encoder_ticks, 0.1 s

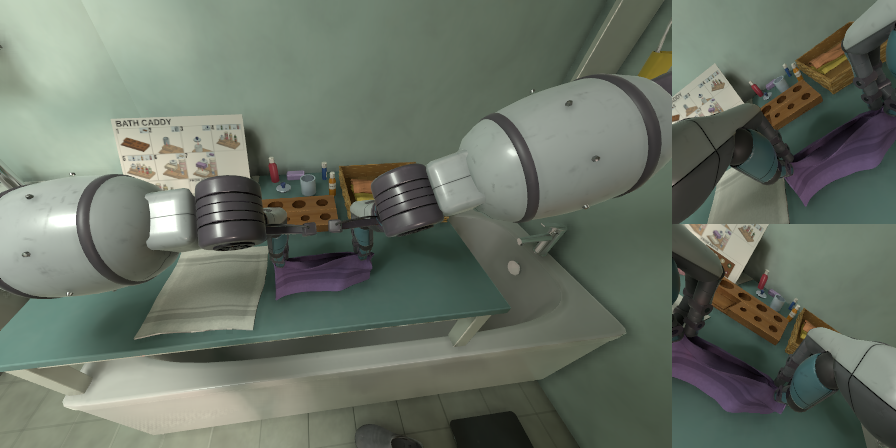R joints -32 136 54 134 50 -66 101, 619 -107 110, 2 1 -100, 100 1 2, 0, tips 22 43 154, 31 63 155, 5 64 154. L joints 111 48 -85 134 45 -91 85, 614 83 109, 2 0 -100, -100 -1 -2, 0, tips 22 -46 154, 30 -64 155, 6 -62 154. Torso joints 369. Base. Head -6 41. Camera 240 -9 526, 75 -7 -66, -10 -100 0
1687,3590,2661,3577,2618,1296,3195,0,22,43,154,31,63,155,5,64,154,3310,2589,1086,3573,2561,1018,3020,0,22,-46,154,30,-64,155,6,-62,154,369,0,0,2048,1983,2519

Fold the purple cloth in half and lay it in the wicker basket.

1705,3586,2667,3577,2642,1296,3181,0,26,80,138,29,38,143,7,54,148,3325,2590,1096,3574,2581,1013,3016,0,26,-84,137,28,-40,144,7,-52,148,368,0,0,2048,1983,2519
